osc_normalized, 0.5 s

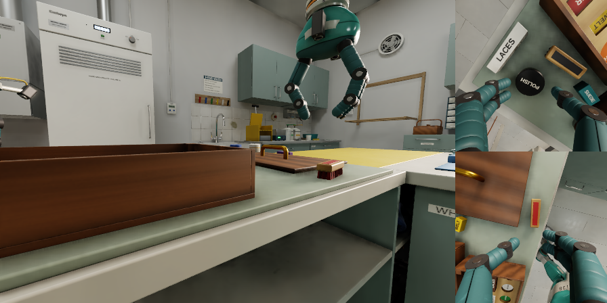R 455 -211 987, 0 0 -100, -77 -64 0, 37, tips 0 -28 146, 12 26 146, -12 26 146. L 552 384 919, 0 0 -100, -47 -88 0, 65, tips 0 42 146, 12 -40 146, -12 -41 147. Base. Camera 182 -13 942, 99 -14 -9, -14 -99 0

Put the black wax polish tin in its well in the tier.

[0.000, 0.000, 0.000, 0.000, 0.000, 0.000, 0.42, 0.000, 0.000, 0.000, 0.000, 0.000, 0.000, 0.000, 0.000, 0.000, 0.004, -0.001, -0.055, 0.000, -0.001, -0.014, -0.04, 0.000, 0.000, 0.000, 0.000, 0.000, 0.000, 0.000, 0.000, 0.000, 0.000, 0.000, 0.000]
